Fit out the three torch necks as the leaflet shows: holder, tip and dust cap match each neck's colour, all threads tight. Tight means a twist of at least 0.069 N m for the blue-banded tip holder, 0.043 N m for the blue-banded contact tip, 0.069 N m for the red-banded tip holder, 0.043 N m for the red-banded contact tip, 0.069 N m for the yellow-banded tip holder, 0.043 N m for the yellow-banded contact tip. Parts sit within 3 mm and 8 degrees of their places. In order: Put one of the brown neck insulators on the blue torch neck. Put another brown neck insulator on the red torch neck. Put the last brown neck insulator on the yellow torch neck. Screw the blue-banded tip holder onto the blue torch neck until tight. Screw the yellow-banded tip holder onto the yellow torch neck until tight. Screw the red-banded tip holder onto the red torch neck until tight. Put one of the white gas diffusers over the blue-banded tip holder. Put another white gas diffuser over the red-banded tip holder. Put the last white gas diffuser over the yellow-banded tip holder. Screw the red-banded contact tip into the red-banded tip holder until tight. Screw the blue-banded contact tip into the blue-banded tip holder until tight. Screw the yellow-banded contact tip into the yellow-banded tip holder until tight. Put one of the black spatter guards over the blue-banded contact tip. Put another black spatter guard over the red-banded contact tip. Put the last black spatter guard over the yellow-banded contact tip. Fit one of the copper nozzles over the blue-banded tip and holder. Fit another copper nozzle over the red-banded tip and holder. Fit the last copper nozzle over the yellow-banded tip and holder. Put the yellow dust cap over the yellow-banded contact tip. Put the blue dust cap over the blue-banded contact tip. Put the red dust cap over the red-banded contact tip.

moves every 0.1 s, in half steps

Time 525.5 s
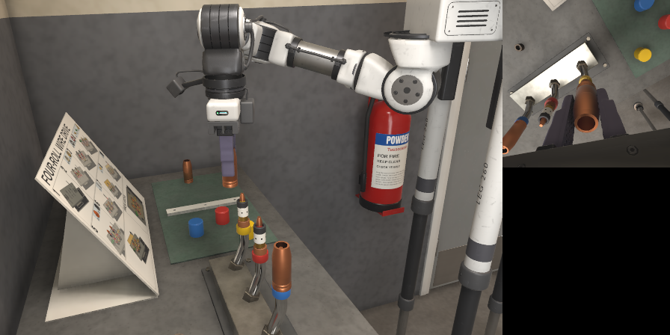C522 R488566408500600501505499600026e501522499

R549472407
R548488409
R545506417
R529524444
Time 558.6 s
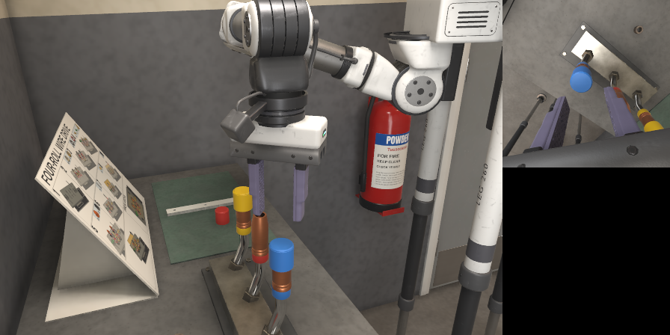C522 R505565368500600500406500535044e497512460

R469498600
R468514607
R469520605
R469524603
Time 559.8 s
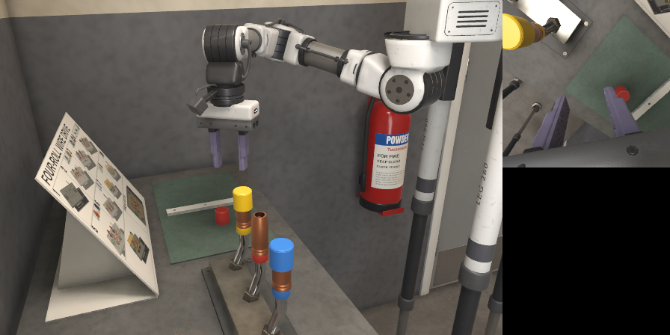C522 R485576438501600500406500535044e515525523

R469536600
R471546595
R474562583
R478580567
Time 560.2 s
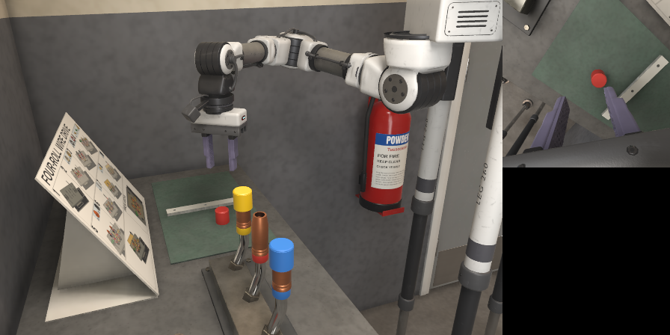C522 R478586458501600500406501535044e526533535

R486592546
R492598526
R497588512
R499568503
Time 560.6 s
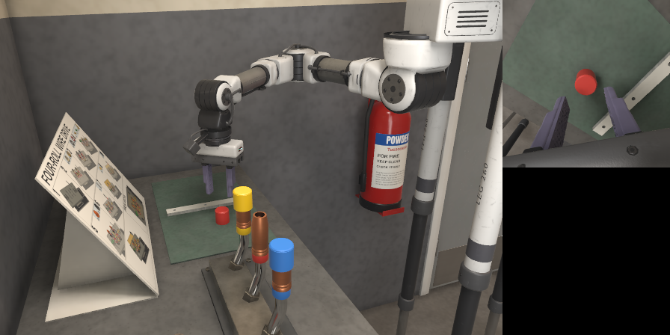C522 R476604465501600501406501535044e530542538

R500542500e500526500
Re499518498
R500502500
hold
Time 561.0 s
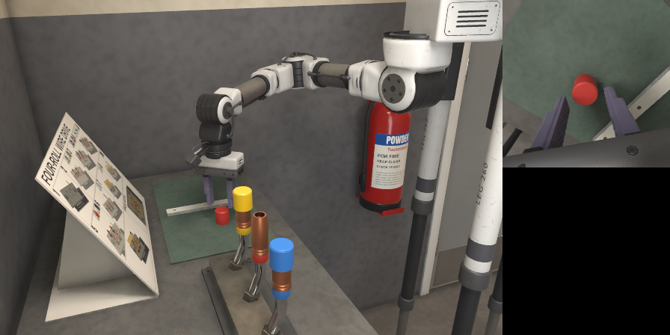C522 R476612465501600501406500535044e530546538

hold
R502512499
R502526499
R500532500
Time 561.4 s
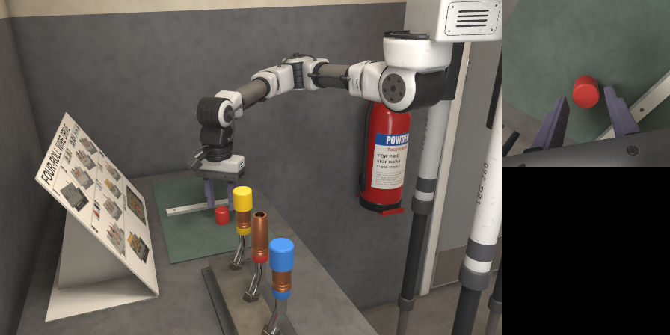C522 R477614465501600501406500535044e530548538

R499528498
R500522500
R500516500
R500510500
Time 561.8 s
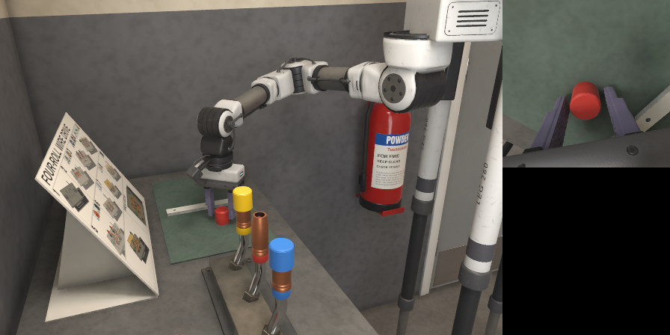C522 R476620465501600501407500535044e529550538

hold
hold
R500498500500500500492
hold
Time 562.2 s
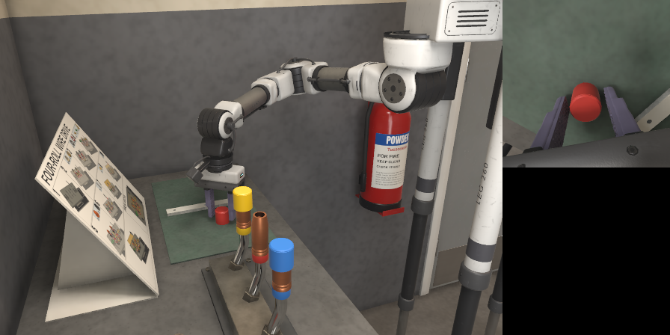C522 R476620465501600501407500535044e529550537

R500500500
hold
hold
R500500500500500500492
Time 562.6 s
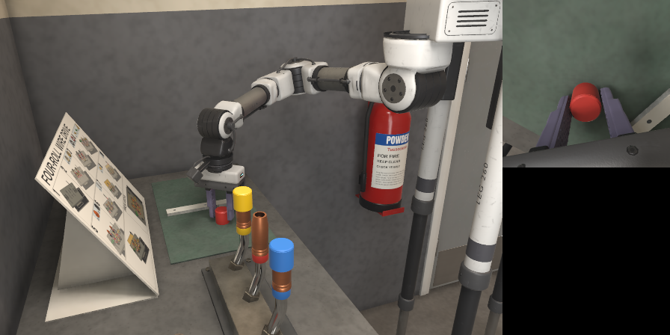C522 R476620465501600501407500535036e529550537

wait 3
R502500499500500500492
hold
R500500500
hold
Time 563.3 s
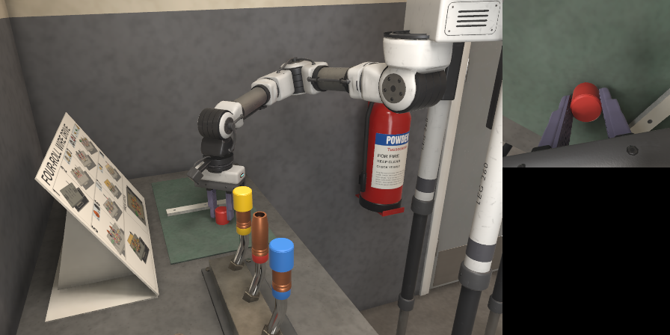C522 R477620465501600501407500535033e529550538

R500496500
R500474500
R500448500
R502422495
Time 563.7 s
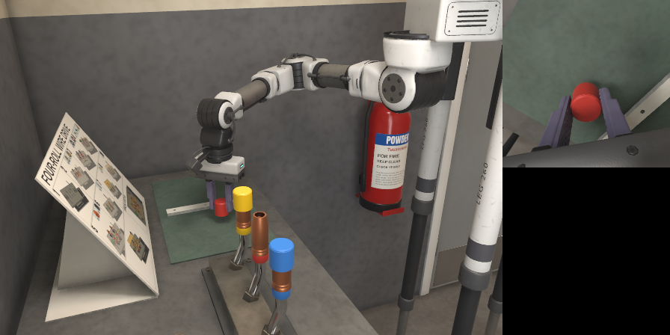C522 R477614465501600501406500535033e530547538

R503404488
R507398477
R511402466
R515410451
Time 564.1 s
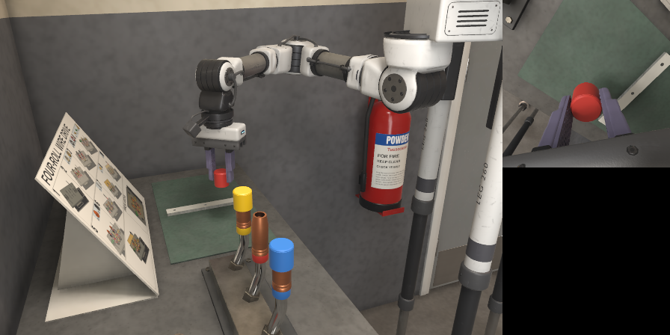C522 R478593460500600501407500535033e527536536

R517420437
R521434422
R525448411
R529460405
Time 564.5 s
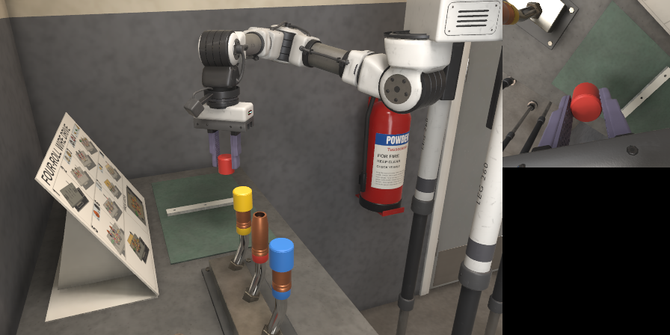C522 R483577441500600501406500535033e518527526

R530466402e447476430
R529470401e448482427
R527470401
R527468401
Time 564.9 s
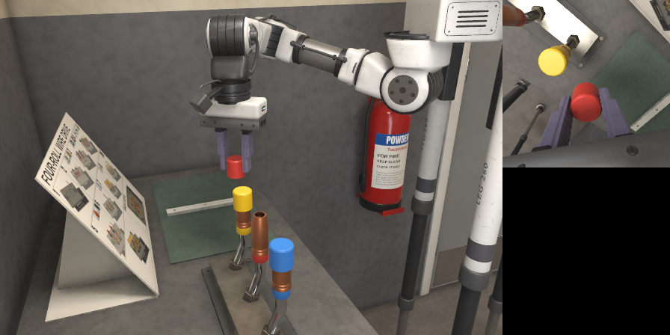C522 R489570420501600501406500535033e507521510

R529470401
R528474399
R528480399
R528494403
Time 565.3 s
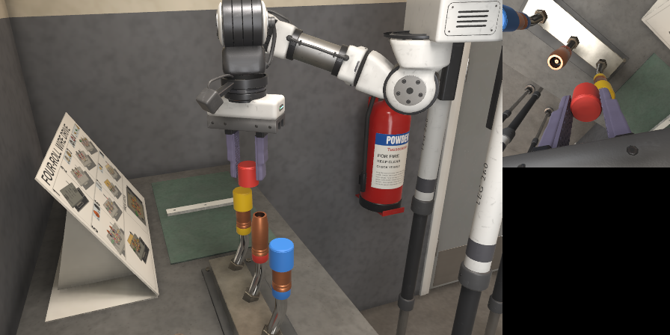C522 R496565398501600501406500535033e500515490

R527510415
R516526444
R507534472
R503526492
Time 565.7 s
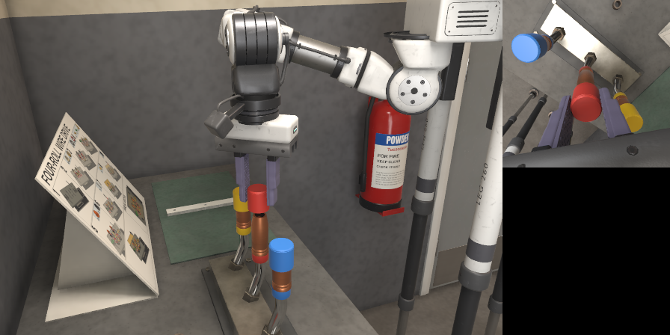C522 R499570387500600501406500535033e497516478

hold
hold
hold
R498510501
R498518501
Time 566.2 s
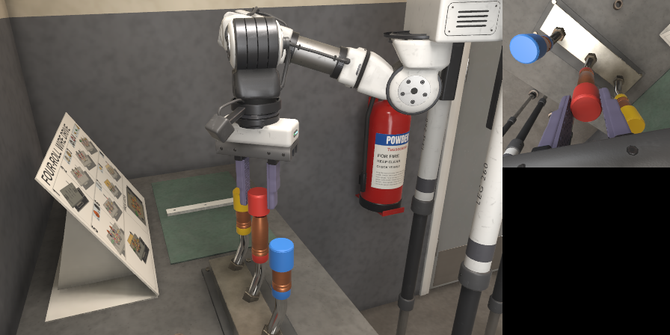C522 R499571387500600501406500535033e496517478

R500526500
R500530500
R500530500
R500526500
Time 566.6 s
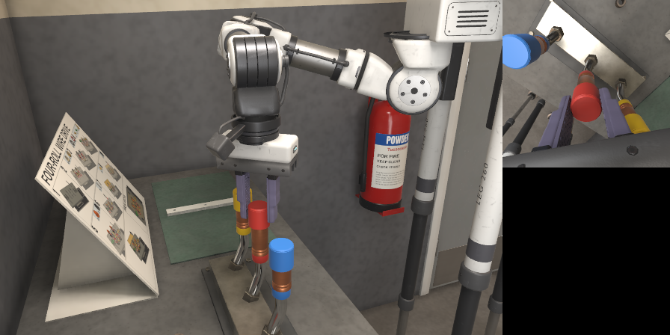C522 R499578387500600501406500535033e496519478

R500518500
R500512500
hold
hold
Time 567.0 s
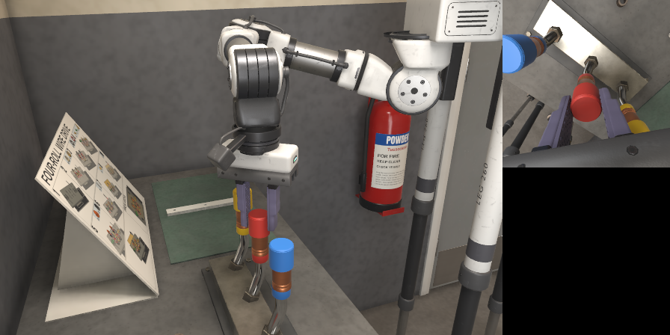C522 R499580387500600501406500535033e495521478

hold
R500500500500500500512
hold
hold
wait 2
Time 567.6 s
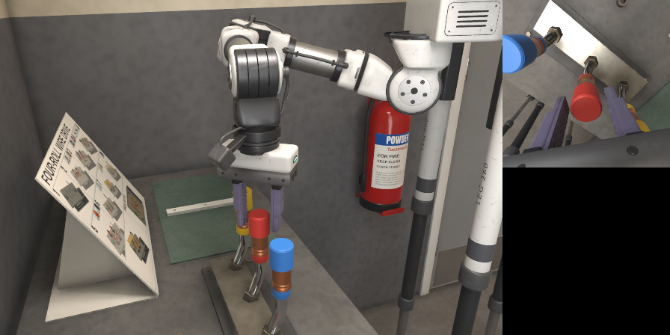C522 R499580387500600501406500535045e495520478

hold
R500492500
R500474500
R500452500
R500430500
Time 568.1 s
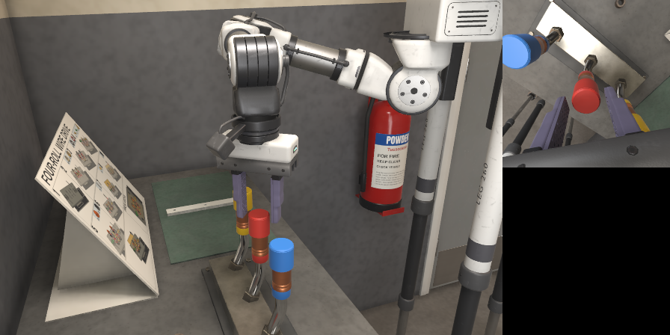C522 R499575387500600501406500535045e496518478

R500422500
R498426501
R498438501
R500454500
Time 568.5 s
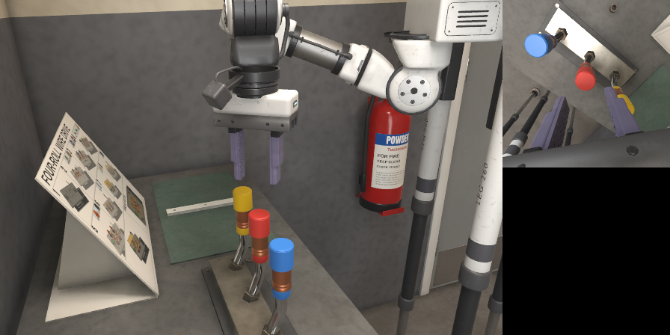C522 R499559387500600501406500535045e498511477

R500472500
hold
R500498500
hold
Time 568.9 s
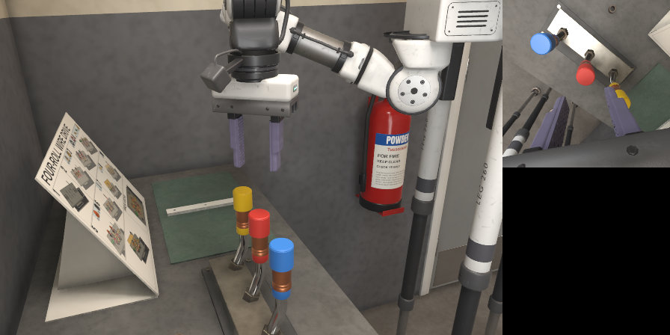C522 R499555387500600501406500535045e499509477

hold
hold
hold
hold
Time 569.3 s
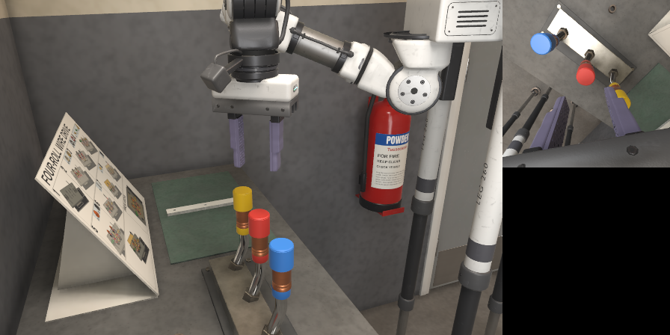C522 R499555387500600501406500535045e499509477

hold
hold
hold
hold
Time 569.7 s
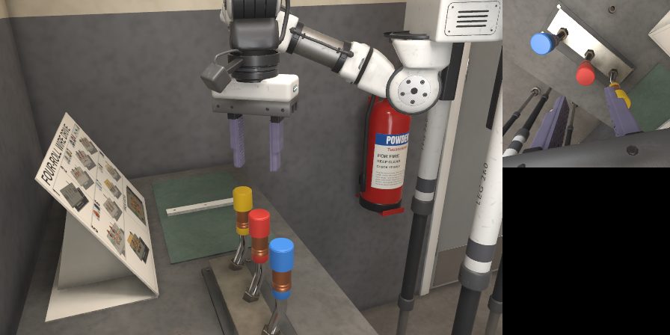C522 R499555387500600501406500535045e499509477

done
